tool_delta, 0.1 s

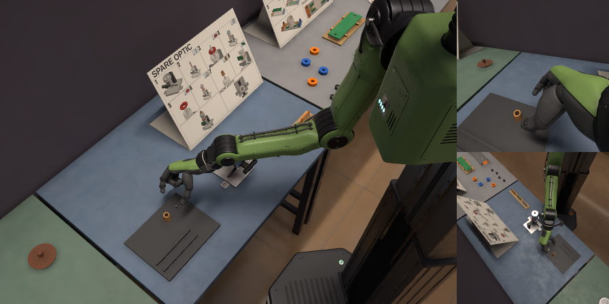R -160 1070 665, -31 83 -47, -83 1 56, 36, tips 15 11 125, 15 82 126, 6 44 74, -10 40 66. Base. Camera 1157, 0 79 61, 100 0 0

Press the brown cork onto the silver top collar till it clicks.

R499500508500501499501t500500499i500500500m500500500r500500499 B500500500
